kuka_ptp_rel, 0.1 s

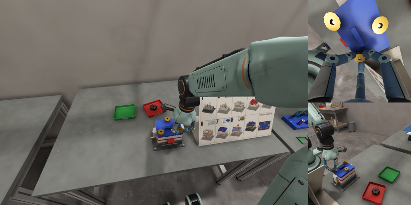R joints 3 -2 123 1 49 64, 336 -17 124, -1 0 -100, 39 -92 0, 20, tips 0 -18 146, 18 6 147, -12 12 146. Torso joints 187. Base. Camera 56 188 619, 69 -19 -70, -27 -96 0

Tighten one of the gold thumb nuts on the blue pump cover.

PTP_REL {A1 0.00, A2 0.14, A3 -0.19, A4 -0.13, A5 0.17, A6 10.12}
GRIP(5.8)
SET_thumb({thumb_x 0.0, thumb_y 1.9, thumb_z -0.9})
SET_index({index_x -2.2, index_y -1.0, index_z -2.0})
SET_middle({middle_x 1.2, middle_y -1.3, middle_z -2.2})
